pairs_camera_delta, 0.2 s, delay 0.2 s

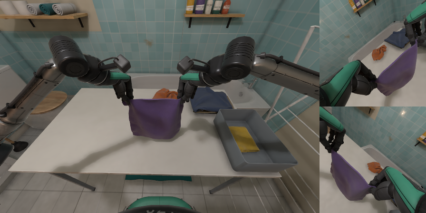R 82 -23 417, -16 73 67, -26 -68 68, 0, tips 15 43 124, 22 51 126, 4 48 126, -12 47 122, -28 49 109. L -115 -25 419, 14 74 66, -23 67 -70, 0, tips 13 -38 124, 22 -48 125, 5 -48 126, -12 -47 122, -28 -48 109. Base. Head 0 41. Camera 573, 0 -71 -70

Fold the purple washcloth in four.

R: position x=+3 y=+16 z=+24 rotation rx=+0.2 ry=-0.2 rz=+0.2 thumb thumb_x=+6 thumb_y=+40 thumb_z=-26 index index_x=-4 index_y=-27 index_z=-14 middle middle_x=+2 middle_y=-13 middle_z=-8 ring ring_x=+0 ring_y=+1 ring_z=+0 little little_x=+0 little_y=+0 little_z=+0 | L: position x=-2 y=+15 z=+22 rotation rx=+0.5 ry=-0.4 rz=-0.3 thumb thumb_x=+8 thumb_y=-44 thumb_z=-27 index index_x=-4 index_y=+25 index_z=-14 middle middle_x=+1 middle_y=+13 middle_z=-8 ring ring_x=+0 ring_y=-1 ring_z=+0 little little_x=+0 little_y=-1 little_z=+0 | base forward=+0 left=+0 turn_left=+0.0
